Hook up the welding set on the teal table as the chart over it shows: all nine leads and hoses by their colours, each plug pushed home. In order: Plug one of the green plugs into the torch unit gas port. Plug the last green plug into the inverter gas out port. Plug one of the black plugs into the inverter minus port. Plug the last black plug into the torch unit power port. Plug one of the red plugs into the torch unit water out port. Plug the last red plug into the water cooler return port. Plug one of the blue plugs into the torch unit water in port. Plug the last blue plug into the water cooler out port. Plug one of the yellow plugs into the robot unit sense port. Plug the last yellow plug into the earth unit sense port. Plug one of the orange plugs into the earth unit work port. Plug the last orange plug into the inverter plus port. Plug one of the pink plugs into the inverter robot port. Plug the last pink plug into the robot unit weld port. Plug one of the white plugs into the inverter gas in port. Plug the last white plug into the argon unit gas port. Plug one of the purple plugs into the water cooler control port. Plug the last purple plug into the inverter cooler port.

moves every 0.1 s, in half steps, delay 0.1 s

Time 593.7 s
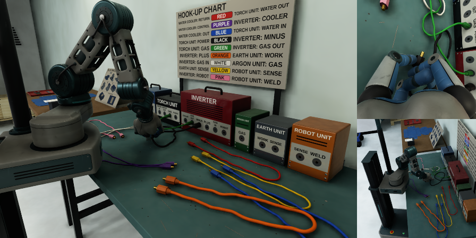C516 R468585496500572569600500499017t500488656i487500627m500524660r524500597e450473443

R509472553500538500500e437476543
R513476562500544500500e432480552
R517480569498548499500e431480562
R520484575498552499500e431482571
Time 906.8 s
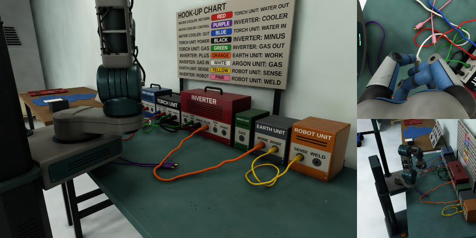C516 R445556490487595528591500541012t500487657i487500629m500518657r523500597e461454413

R541516481494548498500e490500489
R540516485496544500500
R540516485496536500500t500501500
R534512488497526498500
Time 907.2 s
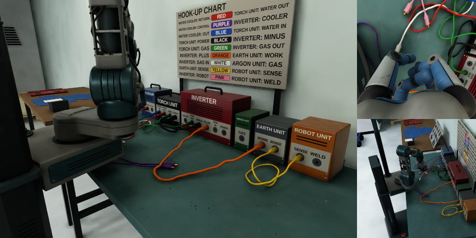C516 R454559486497596527600501508003t500485657i488500629m500507652r523500597e459454410

R519506496498512499500
hold
hold
R500500500500500500500
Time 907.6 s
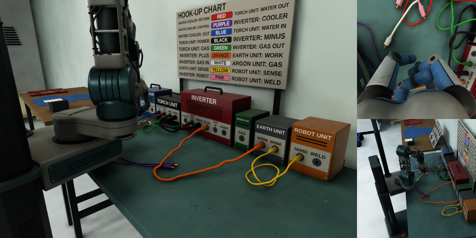C516 R457560485500597526600500500002t500486657i488500629m500507652r523500597e458454410

Rt500498500m500498500
Rt500492500m500510504
Rt500492500m500510504
hold
Rm500509502
Rm500507502
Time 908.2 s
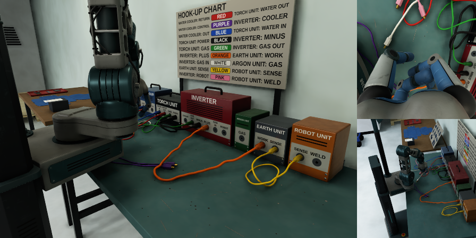C516 R457560485500597526600500500018t500479657i488500629m500515656r523500597e458454410

hold
hold
hold
hold
R484502507498486499500
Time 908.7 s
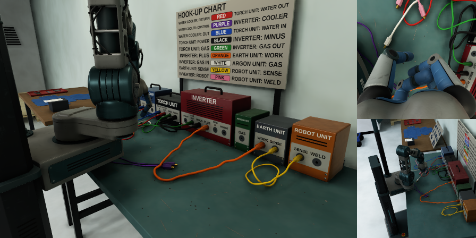C516 R457560485500597526600500500025t500478657i488500629m500522657r523500597e458454410

R466508512496470500500
R455524505494464498500
R453540489494464498500
R453548477496470500500e488504530
